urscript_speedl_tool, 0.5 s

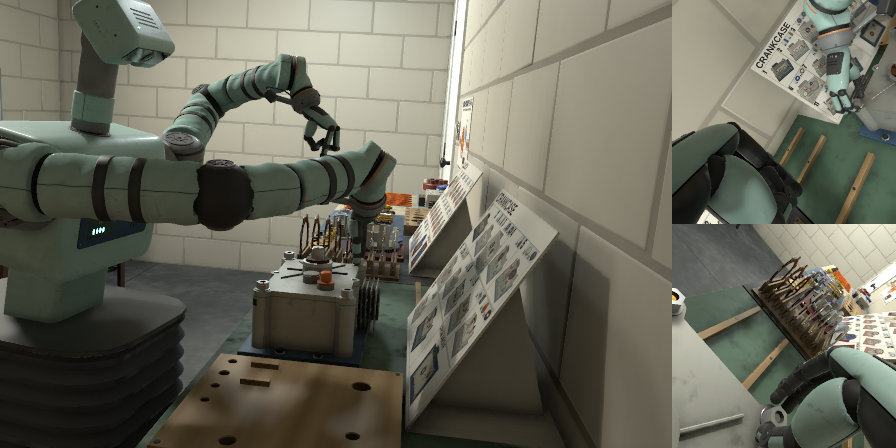R 54 263 1089, 0 100 0, 6 0 100, 20, tips 13 23 104, 18 55 105, 3 56 105. L -24 98 1288, 0 100 0, -89 0 46, 0, tips 18 -37 67, 14 -40 105, 5 -37 62. Camera 1241, 1 18 98, 100 -6 0

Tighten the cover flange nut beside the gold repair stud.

speedl(in_tool([0.000, 0.001, 0.004, 0.00, 0.00, 0.00]), a=5) # right
rq_move(182) # right
set_thumb([0.000, -0.005, 0.002]) # right
set_index([0.000, 0.006, 0.002]) # right
set_middle([0.000, 0.000, 0.000]) # right
speedl(in_tool([0.000, 0.000, 0.000, 0.00, 0.00, 0.00]), a=5) # left
rq_move(255) # left
set_thumb([0.000, 0.000, 0.000]) # left
set_index([0.000, 0.000, 0.000]) # left
set_middle([0.000, 0.000, 0.000]) # left
